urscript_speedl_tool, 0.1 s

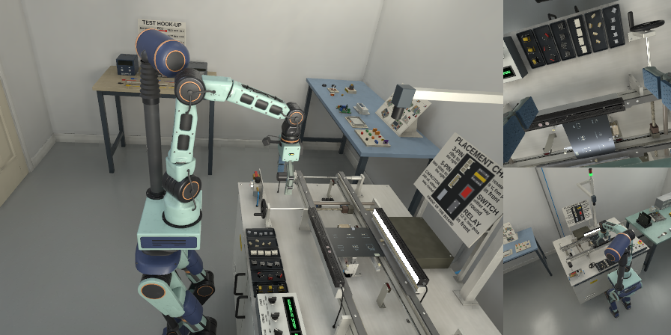R 189 721 1059, 3 100 0, -11 0 99, 138. Base. Camera 1066, 5 53 85, 100 -9 0

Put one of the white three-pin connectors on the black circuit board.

speedl(in_tool([0.016, -0.004, 0.156, 0.00, 0.00, 0.00]), a=5)
rq_move(0)
set_base([0.000, 0.000, 0.00])
